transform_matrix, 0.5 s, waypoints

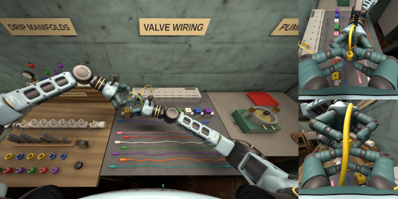R 447 109 204, 27 96 8, 96 -27 -4, 3, tips 19 -10 107, 19 10 107, -19 4 107, -19 -4 107. L 446 89 224, -9 -79 -61, -100 8 4, 22, tips 19 19 109, 19 -19 109, -19 -19 109, -19 19 109. Base. Head 0 49. Camera 132 1 592, 66 0 -75, 0 -100 0
right matrix: 0.014 0.963 0.270 0.447 -0.084 -0.268 0.960 0.109 0.996 -0.036 0.077 0.204; gripper: 0.003; thumb: 0.019 -0.010 0.107; index: 0.019 0.010 0.107; middle: -0.019 0.004 0.107; ring: -0.019 -0.004 0.107
left matrix: -0.019 -0.996 -0.086 0.446 -0.613 0.079 -0.786 0.089 0.790 0.037 -0.612 0.224; gripper: 0.022; thumb: 0.019 0.019 0.109; index: 0.019 -0.019 0.109; middle: -0.019 -0.019 0.109; ring: -0.019 0.019 0.109
base: 0.000 0.000 0.000
head: -0.001 0.850

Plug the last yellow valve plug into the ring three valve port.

right matrix: 0.014 0.963 0.270 0.447 -0.083 -0.268 0.960 0.109 0.996 -0.036 0.076 0.204; gripper: 0.000; thumb: 0.019 0.005 0.094; index: 0.019 -0.011 0.084; middle: -0.019 -0.017 0.083; ring: -0.019 0.016 0.084
left matrix: 0.190 -0.980 0.050 0.441 -0.921 -0.196 -0.336 0.104 0.339 0.018 -0.940 0.221; thumb: 0.019 0.020 0.110; index: 0.019 -0.020 0.109; middle: -0.019 -0.018 0.109
